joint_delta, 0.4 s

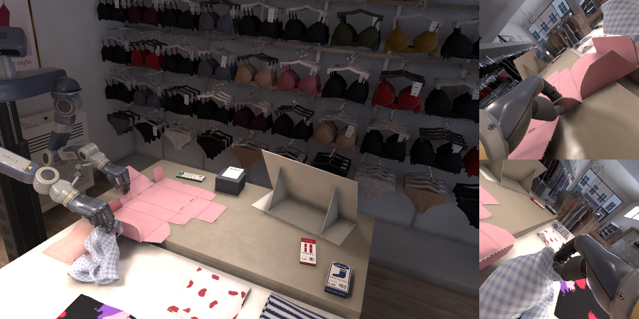R joints 31 104 -126 74 50 -12 74, 699 -162 132, 33 10 -94, 90 28 34, 0, tips 18 45 122, 23 55 125, 6 54 125, -10 43 55, -22 42 50. L joints 35 -17 -45 121 -24 -45 11, 462 140 48, 44 3 -90, -90 -6 -44, 0, tips 14 -41 124, 21 -53 126, 5 -53 125, -10 -43 56, -22 -41 51. Torso joints 596. Base. Camera 1460 -783 820, -40 82 -41, 88 46 7

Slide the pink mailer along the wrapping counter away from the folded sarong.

R441553431442677548406500t498505498i499495498m500495497r500499500l500500500 L500499502497500504500500t503473487i499516493m500515491r500500500l500500500 T501 B500500500
